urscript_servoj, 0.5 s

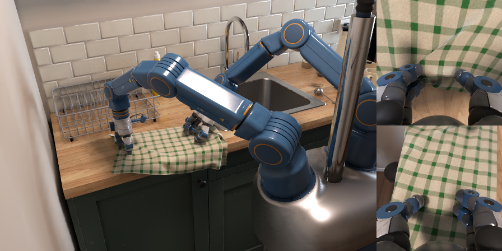R joints -26 59 5 90 28 25 3, 460 224 940, 0 62 -79, 100 0 0, 50, tips 0 -37 116, 15 36 117, -15 35 118. L joints 34 46 7 65 -27 66 -18, 501 484 936, -8 0 -100, -100 0 8, 50, tips 0 37 116, 15 -36 118, -16 -37 117. Torso joints 192. Camera -603 672 1604, 81 -33 -48, -39 -92 -5
servoj([-0.4569, 1.0352, 0.0861, 1.5637, 0.4914, 0.4343, 0.0585]) # right
rq_move(143) # right
set_thumb([0.000, -0.037, 0.116]) # right
set_index([0.015, 0.036, 0.117]) # right
set_middle([-0.015, 0.035, 0.118]) # right
servoj([0.5850, 0.8019, 0.1188, 1.1322, -0.4740, 1.1502, -0.3093]) # left
rq_move(143) # left
set_thumb([0.000, 0.037, 0.116]) # left
set_index([0.015, -0.036, 0.118]) # left
set_middle([-0.016, -0.037, 0.117]) # left
set_torso([0.192])

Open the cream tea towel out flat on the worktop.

servoj([-0.5292, 1.0215, -0.0052, 1.4923, 0.4595, 0.5408, 0.1553]) # right
rq_move(110) # right
set_thumb([0.000, -0.043, 0.116]) # right
set_index([0.015, 0.042, 0.117]) # right
set_middle([-0.016, 0.045, 0.117]) # right
servoj([0.5848, 0.8059, 0.1178, 1.1273, -0.4744, 1.1531, -0.3093]) # left
rq_move(141) # left
set_index([0.014, -0.037, 0.118]) # left
set_middle([-0.016, -0.037, 0.118]) # left
